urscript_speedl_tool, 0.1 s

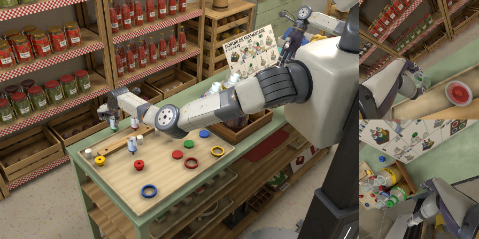R 489 693 1408, -48 33 -81, -1 92 39, 96, tips 15 -12 123, 21 106 124, 4 106 125, -13 107 122, -28 104 102. L -299 901 1161, 0 100 0, 71 0 -71, 28, tips 15 -23 124, 24 -68 125, 6 -64 124, -10 -40 61, -21 -39 55. Base. Camera 963, 0 61 80, 100 0 0

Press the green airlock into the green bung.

speedl(in_tool([0.000, 0.000, 0.000, 0.00, 0.00, 0.00]), a=5) # right
rq_move(0) # right
set_thumb([0.000, 0.000, 0.000]) # right
set_index([0.000, 0.000, 0.000]) # right
set_middle([0.000, 0.000, 0.000]) # right
set_ring([0.000, 0.000, 0.000]) # right
set_little([0.000, 0.000, 0.000]) # right
speedl(in_tool([0.000, 0.000, 0.000, 0.00, 0.00, 0.00]), a=5) # left
rq_move(220) # left
set_thumb([0.000, 0.000, 0.000]) # left
set_index([0.000, 0.000, 0.000]) # left
set_middle([0.000, 0.000, 0.000]) # left
set_ring([0.000, 0.000, 0.000]) # left
set_little([-0.003, -0.001, -0.017]) # left
set_base([0.000, 0.000, 0.00])
